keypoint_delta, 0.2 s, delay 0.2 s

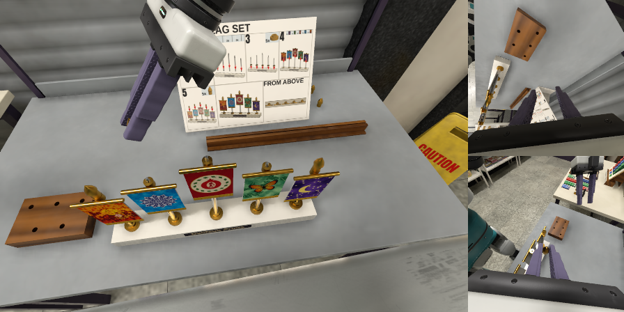R -143 230 214, -58 77 -27, -42 0 91, 17. L -472 285 243, 45 74 50, -75 0 66, 51. Base. Head -10 55. Camera 547, 0 82 57, 100 0 0

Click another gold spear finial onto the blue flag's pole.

R497522455495500513508501484 L500500500 B500500500
